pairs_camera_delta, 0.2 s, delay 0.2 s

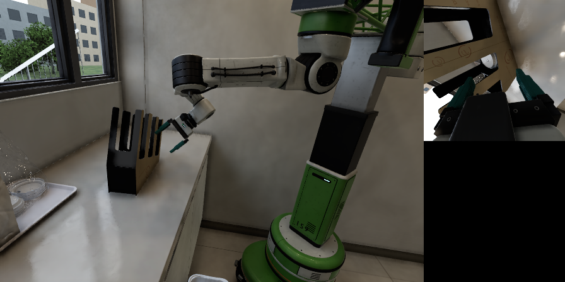R -204 1 910, -78 62 -3, 62 78 -2, 94. Camera 512, 9 -93 -37

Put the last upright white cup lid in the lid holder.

position x=+70 y=-30 z=+0 rotation rx=-0.2 ry=-0.2 rz=-0.2
